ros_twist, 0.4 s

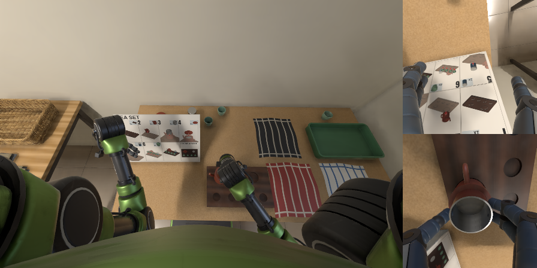R 312 -103 872, 0 0 -100, -100 3 0, 53, tips 0 -35 145, 12 36 147, -12 35 147. L 376 373 984, 0 0 -100, 26 97 0, 126, tips 0 75 145, 12 -74 147, -12 -74 147. Base. Camera 97 2 1645, 48 1 -87, 2 -100 0

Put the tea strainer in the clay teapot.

right_twist: {linear: {x: 0.000, y: 0.001, z: -0.030}, angular: {x: 0.00, y: 0.00, z: 0.00}}
right_gripper: {position: 0.039}
right_thumb: {thumb_x: 0.000, thumb_y: 0.000, thumb_z: 0.000}
right_index: {index_x: 0.000, index_y: 0.000, index_z: 0.000}
right_middle: {middle_x: 0.000, middle_y: 0.000, middle_z: 0.000}
left_twist: {linear: {x: 0.000, y: 0.000, z: 0.000}, angular: {x: 0.00, y: 0.00, z: 0.00}}
left_gripper: {position: 0.126}
left_thumb: {thumb_x: 0.000, thumb_y: 0.000, thumb_z: 0.000}
left_index: {index_x: 0.000, index_y: 0.000, index_z: 0.000}
left_middle: {middle_x: 0.000, middle_y: 0.000, middle_z: 0.000}
cmd_vel: {linear: {x: 0.000, y: 0.000}, angular: {z: 0.000}}
